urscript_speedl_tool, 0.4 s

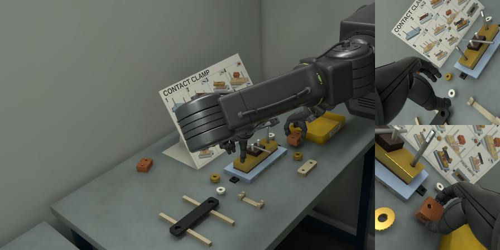R 297 790 1286, -2 100 2, -72 -3 69, 34, tips 13 15 104, 20 62 105, 6 62 105, -9 36 47, -18 35 43. L 67 670 1023, -2 100 3, 45 4 -89, 44, tips 13 -11 105, 20 -68 105, 5 -67 106, -9 -34 55, -18 -33 50. Base. Camera 832, -5 48 88, 99 11 0

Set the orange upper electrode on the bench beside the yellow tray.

speedl(in_tool([-0.002, -0.002, 0.031, 0.00, 0.00, 0.00]), a=5) # right
rq_move(193) # right
set_thumb([0.000, 0.000, 0.000]) # right
set_index([0.000, 0.000, 0.000]) # right
set_middle([0.000, 0.000, 0.000]) # right
set_ring([0.000, 0.000, 0.000]) # right
set_little([0.000, 0.000, 0.000]) # right
speedl(in_tool([0.000, 0.000, 0.000, 0.00, 0.00, 0.00]), a=5) # left
rq_move(115) # left
set_thumb([0.000, 0.000, 0.000]) # left
set_index([0.000, 0.000, 0.000]) # left
set_middle([0.000, 0.000, 0.000]) # left
set_ring([0.000, 0.000, 0.000]) # left
set_little([0.000, 0.000, 0.000]) # left
set_base([0.000, 0.000, 0.000])
